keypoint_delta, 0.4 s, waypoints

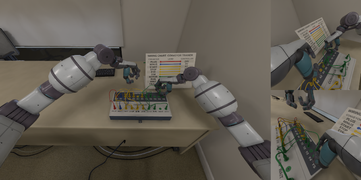R 179 539 505, -29 94 -20, -65 -4 76, 0, tips 25 44 133, 27 68 135, 9 56 78. L -5 418 502, 30 93 -22, -58 -1 -82, 13, tips 24 -35 133, 26 -81 135, 9 -54 93. Base. Head 0 45. Camera 630, 0 71 71, 100 0 0

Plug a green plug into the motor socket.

R500503500503501497497500504t503518491i504483489m500499500 L499500499499501498505500505t500500500i500500500m500500500 B500500500
